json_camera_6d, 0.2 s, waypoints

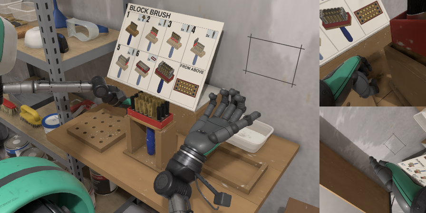R 137 -28 644, 15 -92 -37, 66 -18 73, 0, tips 64 96 79, 23 80 105, 5 84 111, -13 79 106, -32 68 91. L -60 74 1150, 23 91 35, -78 39 -49, 14, tips 17 -26 106, 17 -68 107, 6 -44 74, -10 -40 66, -21 -39 60. Base. Camera 692, -1 -85 -53
{"right": {"position": [0.137, -0.028, 0.644], "rotation": [0.731, 0.353, -0.584, 0.665, -0.178, 0.725], "gripper": 0.000, "thumb": [0.064, 0.096, 0.079], "index": [0.023, 0.080, 0.105], "middle": [0.005, 0.084, 0.111], "ring": [-0.013, 0.079, 0.106], "little": [-0.032, 0.068, 0.091]}, "left": {"position": [-0.060, 0.074, 1.150], "rotation": [0.584, 0.159, -0.796, -0.777, 0.391, -0.492], "gripper": 0.014, "thumb": [0.017, -0.026, 0.106], "index": [0.017, -0.068, 0.107], "middle": [0.006, -0.044, 0.074], "ring": [-0.010, -0.040, 0.066], "little": [-0.021, -0.039, 0.060]}, "base": [0.000, 0.000, 0.000]}

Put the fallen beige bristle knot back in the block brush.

{"right": {"position": [0.137, -0.028, 0.644], "rotation": [0.731, 0.353, -0.584, 0.665, -0.178, 0.725], "gripper": 0.000, "thumb": [0.064, 0.095, 0.080], "index": [0.023, 0.081, 0.105], "middle": [0.005, 0.084, 0.111], "ring": [-0.013, 0.079, 0.106], "little": [-0.032, 0.069, 0.091]}, "left": {"position": [-0.057, 0.090, 1.161], "rotation": [0.595, 0.173, -0.784, -0.773, 0.390, -0.501], "gripper": 0.014, "thumb": [0.017, -0.026, 0.106], "index": [0.017, -0.067, 0.107], "middle": [0.006, -0.044, 0.074], "ring": [-0.010, -0.040, 0.066], "little": [-0.021, -0.039, 0.060]}, "base": [0.000, 0.000, 0.000]}
